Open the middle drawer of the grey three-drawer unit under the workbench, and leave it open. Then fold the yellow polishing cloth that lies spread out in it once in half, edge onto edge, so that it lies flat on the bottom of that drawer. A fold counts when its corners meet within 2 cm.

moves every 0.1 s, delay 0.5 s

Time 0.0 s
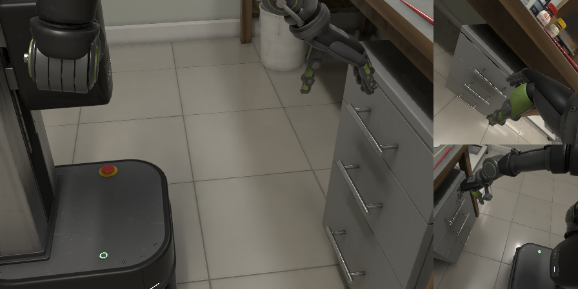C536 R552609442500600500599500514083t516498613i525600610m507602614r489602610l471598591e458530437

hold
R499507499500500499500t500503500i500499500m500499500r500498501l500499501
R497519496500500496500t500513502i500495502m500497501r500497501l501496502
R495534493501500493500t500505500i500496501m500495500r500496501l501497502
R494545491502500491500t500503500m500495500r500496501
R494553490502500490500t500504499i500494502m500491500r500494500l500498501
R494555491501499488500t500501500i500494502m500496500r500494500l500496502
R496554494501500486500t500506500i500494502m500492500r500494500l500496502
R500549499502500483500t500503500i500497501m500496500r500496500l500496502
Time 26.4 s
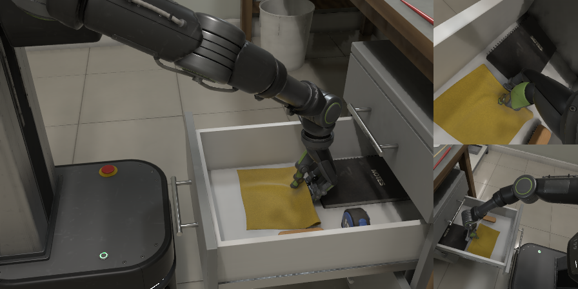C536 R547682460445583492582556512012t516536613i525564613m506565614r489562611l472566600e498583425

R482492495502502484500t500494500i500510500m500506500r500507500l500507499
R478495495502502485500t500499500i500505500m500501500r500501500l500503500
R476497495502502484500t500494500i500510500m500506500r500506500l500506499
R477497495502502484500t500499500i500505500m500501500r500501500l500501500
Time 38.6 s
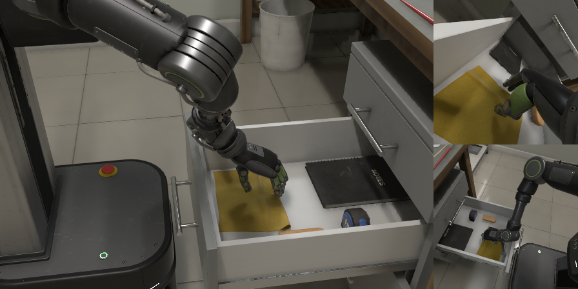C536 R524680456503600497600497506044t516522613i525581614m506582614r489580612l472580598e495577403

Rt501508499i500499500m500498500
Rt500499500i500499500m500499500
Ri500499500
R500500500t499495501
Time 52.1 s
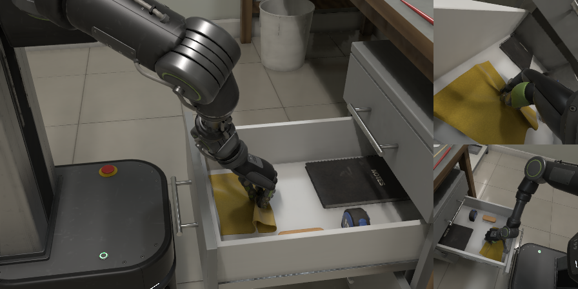C536 R521685455492600499599508515000t516545611i524559612m506559613r489557612l472559599e495577401

Rt501508497r500499500
hold
hold
R500495501500500503500
R502489501499500506500
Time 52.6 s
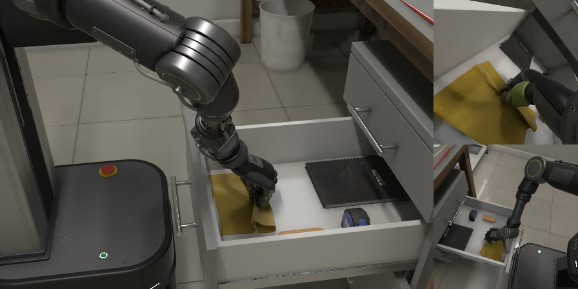C536 R521685455492600499599508515000t516546612i525559612m506559614r489555612l472556599e495577401

R506484501499500508500m500497499
R506484501498500510500
R507485501498500510500
R508487502498500510500i500495498
R505491502
R502496501
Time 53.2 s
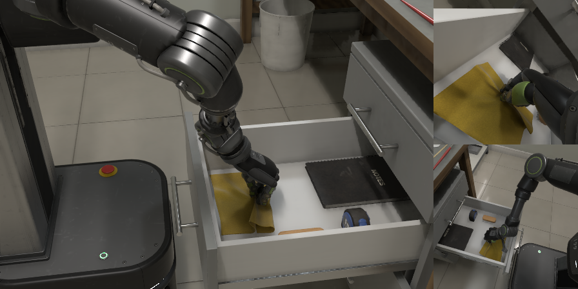C536 R522681455485599498598515514000t516546612i525560612m506559614r489554612l472556599e496572401

R500499500500500501500i499495499
hold
hold
Rl500499500
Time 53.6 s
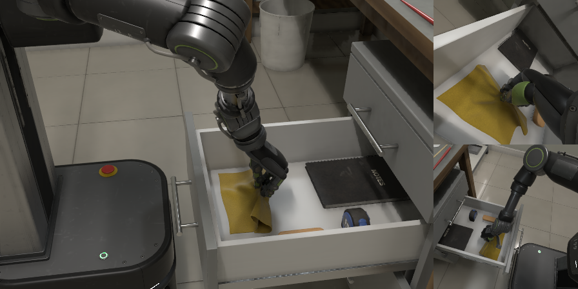C536 R524677455473596496595527514000t516547612i525559612m506559614r489554612l472556599e498566403

hold
hold
R501500501499494502500
R502499501498488504500
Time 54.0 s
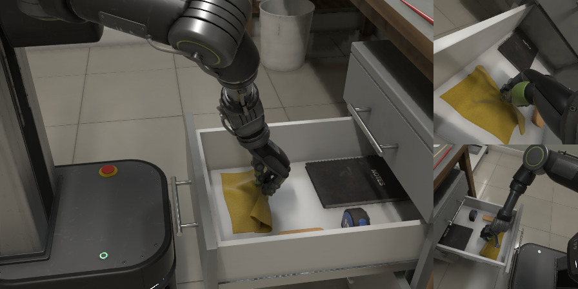C536 R524676455472596496595528514000t516546612i525559612m506559614r489554612l472556599e499565404

R504498502497485505500e505492512
R504498502497485505500
R504499502498485505500
R504499501498485505500
R504498502497485506500
R504498502497485506500
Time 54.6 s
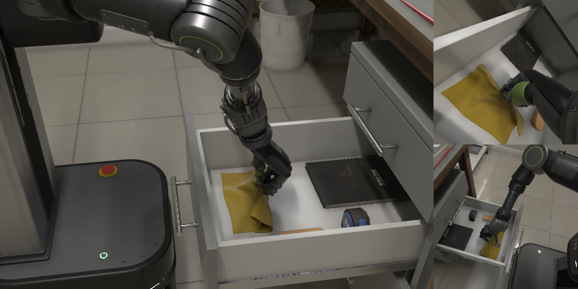C536 R525676455469595491592532523000t516546612i525559612m506559614r489554612l472555599e500563407

R504498502498486505500
R502499502499488504500
R501499501499492502500
hold
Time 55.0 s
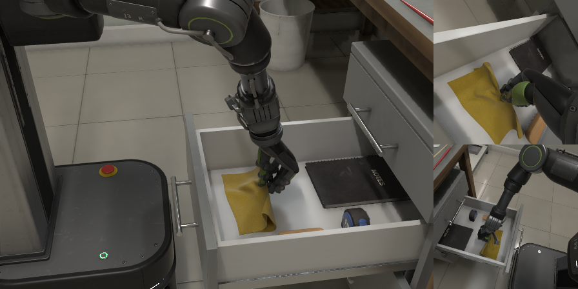C536 R526676456466592483584539539000t516546612i525559612m506559614r489554612l472555599e502560412

hold
hold
hold
hold
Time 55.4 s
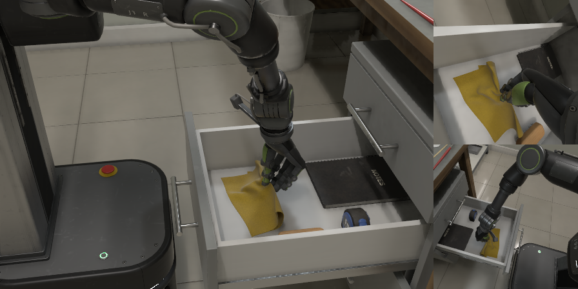C536 R528675456463589472570546554000t516546612i525559612m506559614r489554612l472555599e502561415

hold
R507501502498503503500
R513503503496507505500
R516504504496508506500
R516504504496508505500
R515503503496508505500
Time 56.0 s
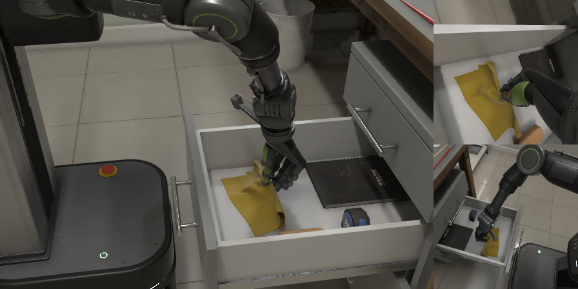C536 R528675456464589471569546555000t516546612i525559612m506559614r489554612l472555599e502561415

R512503503497507504500
R507501502498504502500
hold
hold
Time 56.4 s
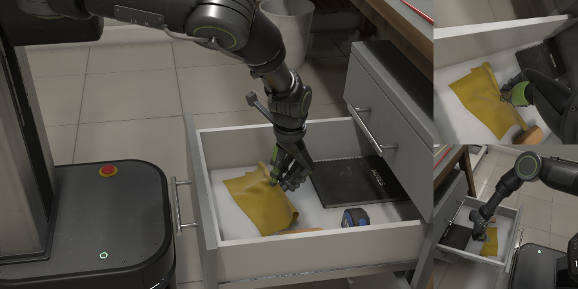C536 R533677457455584471570554546000t516546612i525559612m506559614r489554612l472555599e502566417

hold
R500500500500500500500
R502500500500504500500
R505501500500510500500
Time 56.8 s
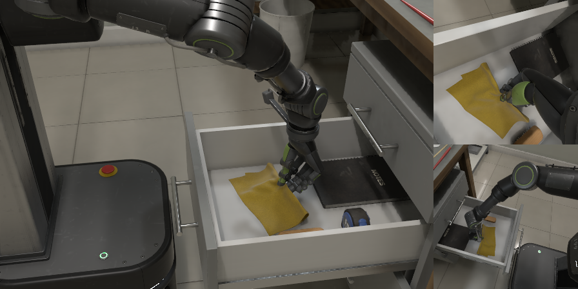C536 R537678458448581471571559538000t516546612i525559612m506559614r489554612l472555599e502572422

R508502501501514500500
R509503501501516500500
R510504501500516500500
R510505500500516499500
R510506500500515499500
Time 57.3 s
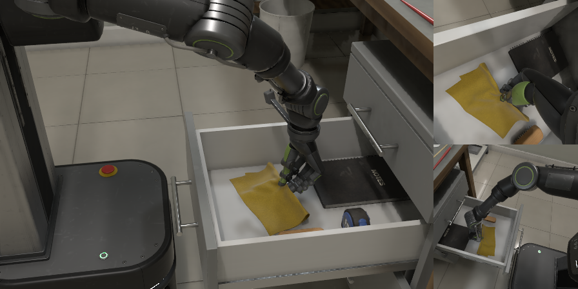C536 R537678458447581474572559536000t516546612i525559612m506559614r489554612l472555599e502572423

R510506501500514499500
R507504501500510500500
R503502500500505500500
R501500500
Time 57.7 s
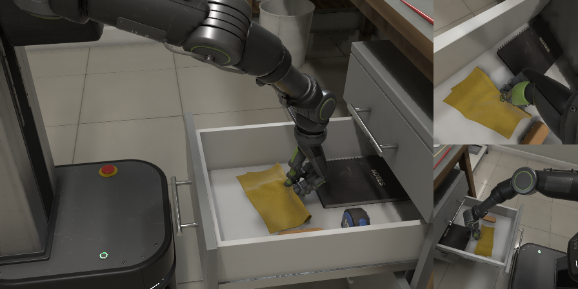C536 R541680459442581486578559519000t516546612i525559612m506559614r489554612l472555599e501575424

hold
hold
hold
R500499500500500499500t502507498m500498499l500501500
